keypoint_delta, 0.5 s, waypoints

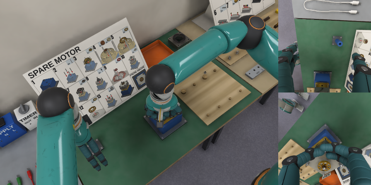R 8 652 345, 2 99 11, -100 1 8, 0, tips 0 -9 130, 12 -1 127, -12 10 132. L -217 606 237, 0 100 0, -57 0 82, 126, tips 0 76 146, 12 -74 147, -12 -74 147. Base. Camera 778, -9 82 56, 99 11 0

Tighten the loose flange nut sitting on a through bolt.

R497500501502501491498499509t500518485i500494495m500480488 L500500500502501496497501503t500500500i500500500m500500500
